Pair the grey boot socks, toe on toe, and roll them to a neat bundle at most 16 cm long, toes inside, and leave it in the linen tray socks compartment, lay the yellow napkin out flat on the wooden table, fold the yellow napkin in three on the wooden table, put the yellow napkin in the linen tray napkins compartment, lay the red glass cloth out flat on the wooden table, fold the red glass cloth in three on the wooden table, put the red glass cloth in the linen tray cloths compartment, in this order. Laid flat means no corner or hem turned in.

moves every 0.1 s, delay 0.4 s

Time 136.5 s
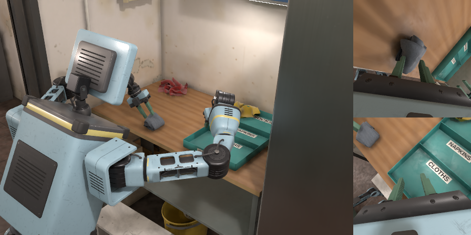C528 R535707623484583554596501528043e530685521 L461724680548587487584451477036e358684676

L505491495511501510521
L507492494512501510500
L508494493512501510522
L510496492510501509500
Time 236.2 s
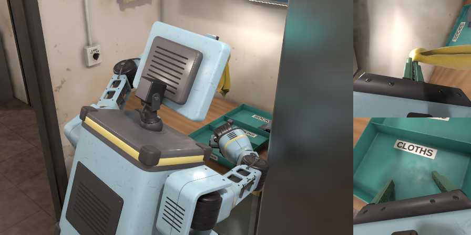C528 R550736616511578561598500483100e559687507 L550636678566532568478595477002e445641614

hold
hold
hold
hold
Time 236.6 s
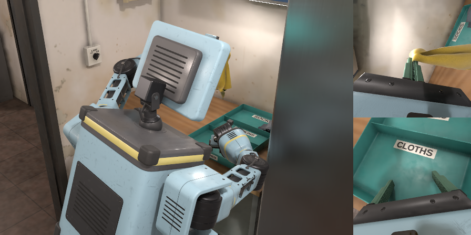C528 R550736616511578561598500483100e559686507 L550636678566532568478595477002e445640613

hold
hold
hold
hold
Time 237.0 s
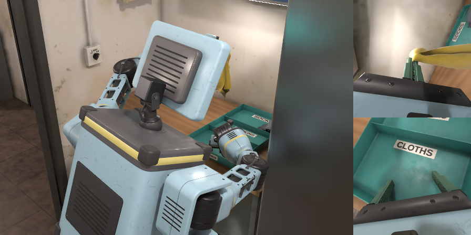C528 R550736616511578561598500483100e559686507 L550635678566532568478595477002e445640613

hold
hold
hold
hold
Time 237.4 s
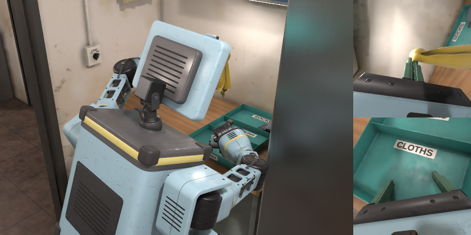C528 R550736616511578561598500483100e559686507 L550635678566532568478595477002e445640613

hold
hold
hold
hold
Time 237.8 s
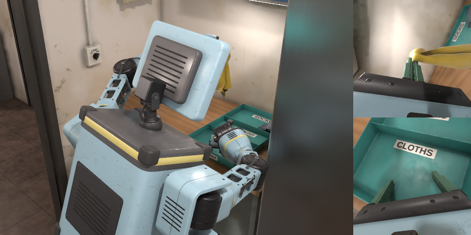C528 R550736616511578561598500483100e559686507 L550635678566532568478595477002e445640613

R499498498499500500503 L497501502500499500500
R499490497499500500495 L493503504
R499478497 L488504506500498500500
R499470496499500500488 L484506508499498501500
R498465492500499500500 L481509510498497502500
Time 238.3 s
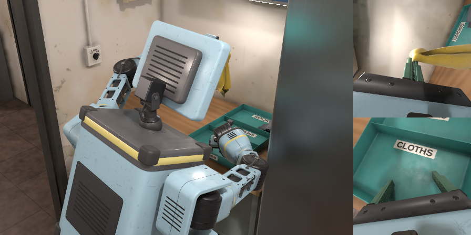C528 R550736616511578561598500483100e559686507 L550635678566532568478595477002e445640613

R496464488503499500494 L480511510498497502500
R494467483508498499500 L480512510498497502500
R492471478511496499494 L482512509498498502500
R490477472512496499500 L484512508498498502500
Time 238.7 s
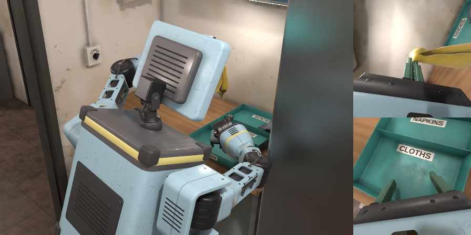C528 R550728615511579561598500482089e562682506 L545637680564533569478595476002e441641614

R488480469513496499494 L485512508498498501500
R487482467513496499500 L486512508498498501500
R488483466513496498494e521508469 L486512508498498502500
R488484465512497499500 L486512507498498502500e491502501
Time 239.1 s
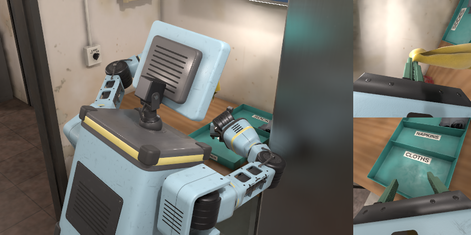C528 R547713607510572569599500486077e572678499 L536642684560537571476593472002e435643616

R488485465511497500495 L486512507498498502500
R488484465510497499500 L486509507498499501500
R488488464509498499495 L487514508498499501500
R489488464510498500500 L487513508498498501500
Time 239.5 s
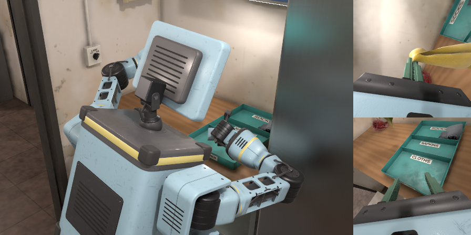C528 R542704593507557582600500492065e582682485 L530647688557540571475592469002e431646617

R490490464510498500497e507511470 L488512507498498502500
R492494472507498500500 L491509504
R494496481504498500500e499517484 L494506503499499500500
R494497486504498500500e490538487 L495506503499499500500
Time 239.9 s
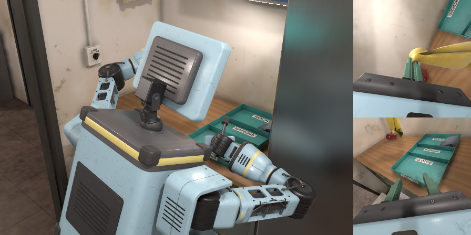C528 R537698577504543590600500495055e587686472 L524652691555543571474590466002e427647617

R495498486504499500500e477559487 L496505503499499501500
R496498485504500500500e464569487 L496504502
R498498485504500499503e457564487 L496503502
R499500490e469541491 L497504501
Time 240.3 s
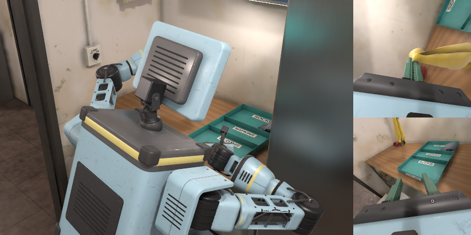C528 R534694564501533594600500498052e589692462 L520656693553545572473589463002e425648617

R500500497501500500495
hold
hold
hold
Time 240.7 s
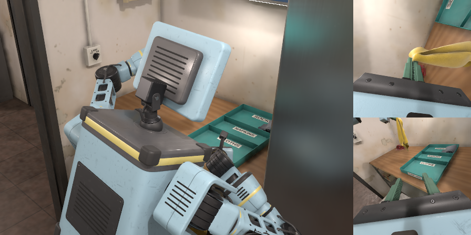C528 R532693558500527596600500500055e576718456 L518658694552546572473589462002e424649617

L500500500
hold
hold
hold
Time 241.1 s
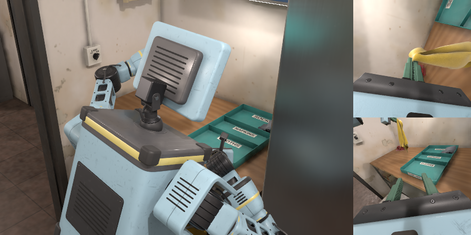C528 R532693557500527596600500500050e573722455 L518659694552547572473589462002e424649617

hold
L500499500
hold
hold
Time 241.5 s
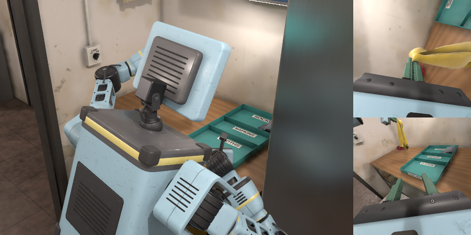C528 R532693557500527596600500500050e573722455 L518659694552547572473589462002e424649617

hold
hold
hold
hold
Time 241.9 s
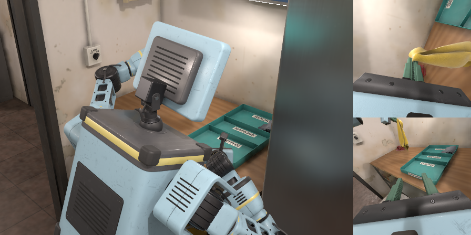C528 R532693557500527596600500500050e573722455 L518658694552547572473588462002e424649617

hold
hold
hold
hold
hold
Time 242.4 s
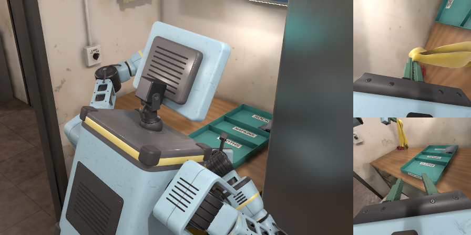C528 R532693557500527596600500500050e573722455 L518658694552547572473589462002e424649617

hold
hold
hold
L493501503499499500500
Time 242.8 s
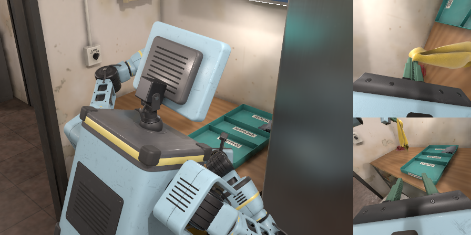C528 R532693557500527596600500500050e573722455 L518658694552547572473589462002e424649617

L485501507
L477502512
L472503515499499501500
L466504518499498501500
L463504520499498501500
L461506520
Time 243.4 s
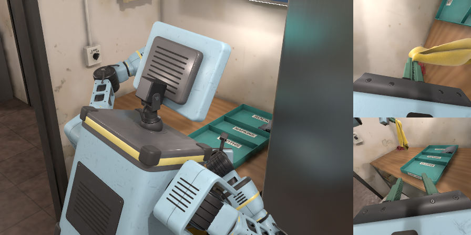C528 R532693557500527596600500500050e573722455 L514659696551547572473588461002e422650617

L461506520499498500500
L461507520499498500500
L462507520499498501500e486501497
L462508520498497502500
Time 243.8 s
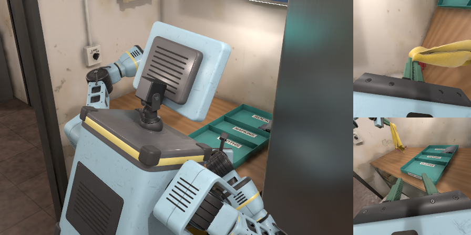C528 R532693557500527596600500500050e573722455 L498661704549549572473587459002e415652617

L462507519498497501500
L465508517498498501500
L469507516498498501500
L476505512499498501500
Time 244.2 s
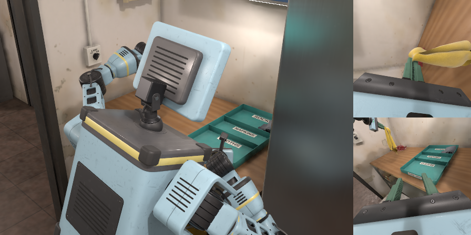C528 R532693557500527596600500500050e573722455 L484663712547550573473587458002e408654616

L483504509499498501500
L491502505
hold
hold
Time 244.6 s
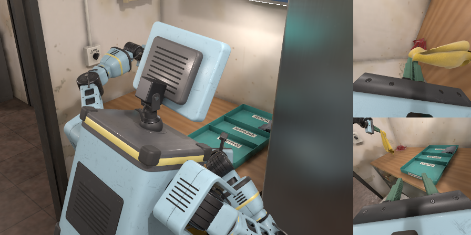C528 R532693557500527596600500500050e573722455 L468667719543553573473585454002e405655615

hold
hold
hold
L502506498
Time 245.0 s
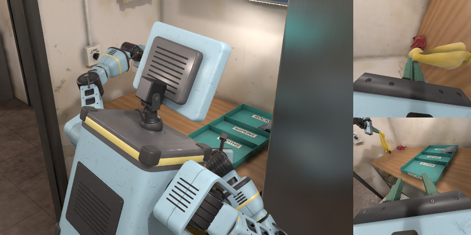C528 R532693557500527596600500500050e573722455 L463668722542554573473584453002e405655615

L503513496498501501500
L504520494497500502500
L506524492496500502500
L509528489496500502500
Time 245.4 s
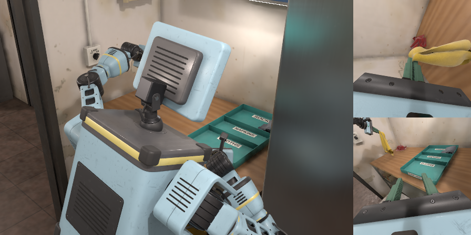C528 R532693557500527596600500500050e573722455 L464668722542554573473584453002e405655615

L510530486495501503500
L512530484495501503500
L514530483494501503500
L515529483494502503500
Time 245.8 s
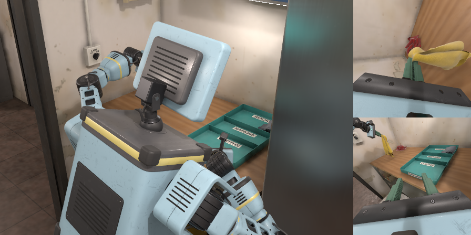C528 R532693557500527596600500500050e573722455 L466677719541558570471581449002e404657615

L515528482494502504500
L515527481495502504500e503500501
L515526480495502503500
L515524480494502503500
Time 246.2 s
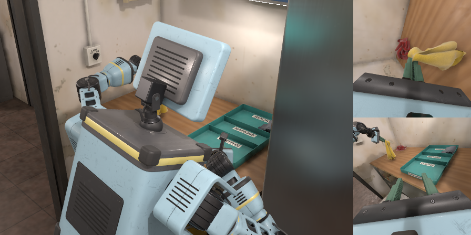C528 R532693557500527596600500500050e573722455 L472690712539565565467576444002e403660615

L515526480494501504500
L516525480494501504500
L516524479494502503500
L517523478494502503500
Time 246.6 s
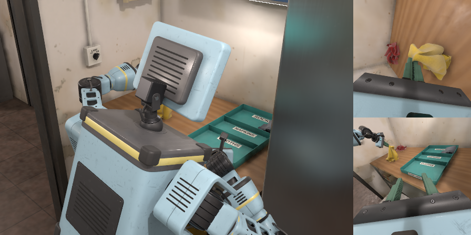C528 R532693557500527596600500500050e573722455 L477700705537571559462570440002e404661616

L517523478495502504500
L517522478495502504500
L518521477494502504500
L518520477494501504500
